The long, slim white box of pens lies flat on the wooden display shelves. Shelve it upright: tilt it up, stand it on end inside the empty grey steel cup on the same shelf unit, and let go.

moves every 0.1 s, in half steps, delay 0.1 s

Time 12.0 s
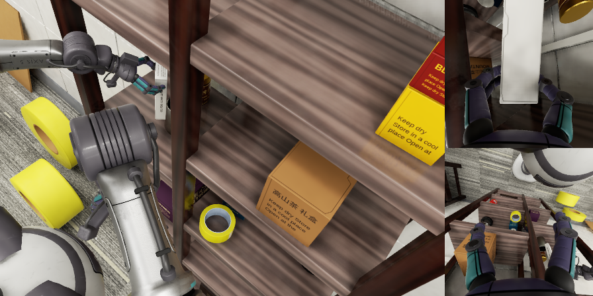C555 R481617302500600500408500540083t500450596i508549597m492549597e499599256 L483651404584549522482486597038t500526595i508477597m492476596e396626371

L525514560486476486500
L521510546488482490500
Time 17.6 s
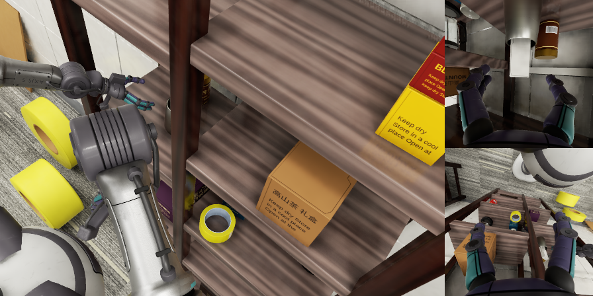C555 R481617302500600500408500540083t500450596i508549597m492549597e499599256 L471674410582549530467497594069t500541596i508460597m492460597e391631373

done
